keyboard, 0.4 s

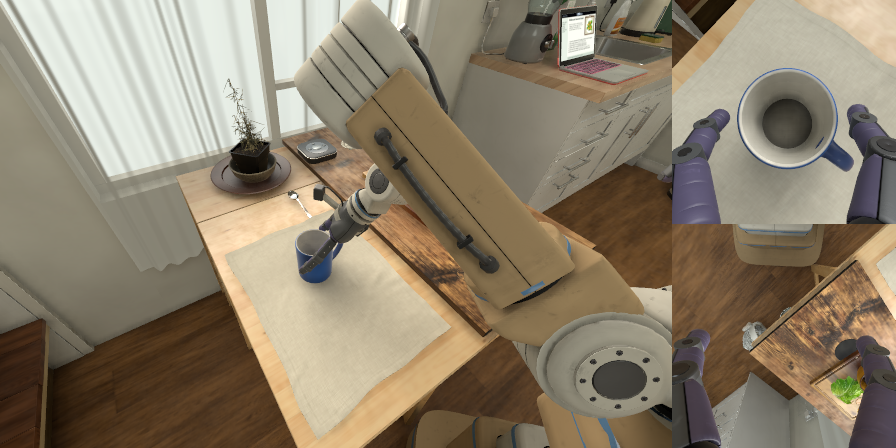R 502 200 307, 0 100 0, -98 0 21, 126, tips 0 -74 146, 0 74 147. L -33 468 432, -55 82 16, 27 0 96, 107, tips 0 66 149, 0 -58 150. Camera 554, 2 68 73, 100 -2 0

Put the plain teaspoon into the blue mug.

L> z19 thumb 0 1 -1 index 0 -3 -1
